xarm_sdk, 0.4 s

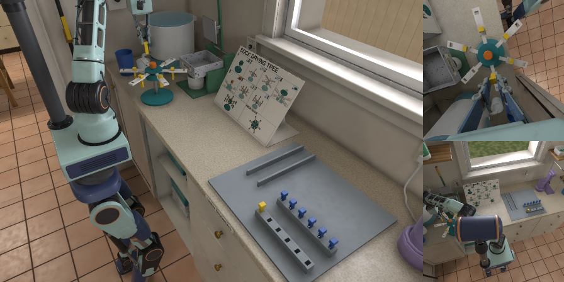R 382 443 289, 0 -1 -100, -100 2 0, 19. Base. Camera -48 -913 793, 39 67 -63, 86 -51 0
arm.set_servo_cartesian([382.1, 443.1, 289.1, 179.9, -0.5, -91.4])
arm.set_gripper_position(116)
base.move(0.0, 0.0, 0.0)

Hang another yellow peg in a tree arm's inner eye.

arm.set_servo_cartesian([384.0, 471.3, 254.3, 179.7, 0.1, -91.3])
arm.set_gripper_position(0)
base.move(-0.1, -0.1, 0.0)
